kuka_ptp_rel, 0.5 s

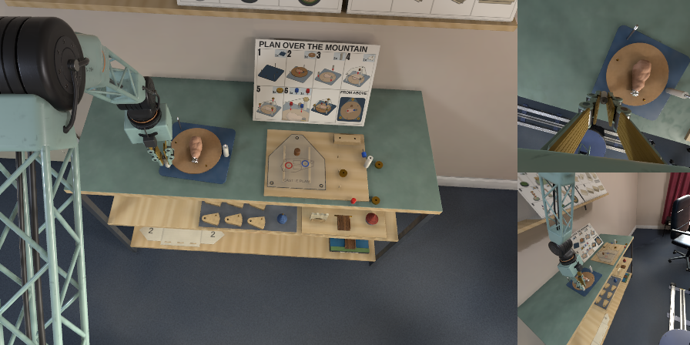R joints -4 50 101 -2 29 -5, 825 48 906, 0 -1 -100, 18 -98 1, 16. Torso joints 224. Base. Camera 219 -289 2021, 46 2 -89, 6 -100 1

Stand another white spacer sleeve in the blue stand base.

PTP_REL {A1 0.02, A2 1.53, A3 -0.06, A4 -0.05, A5 -1.47, A6 0.04}
GRIP(9.1)
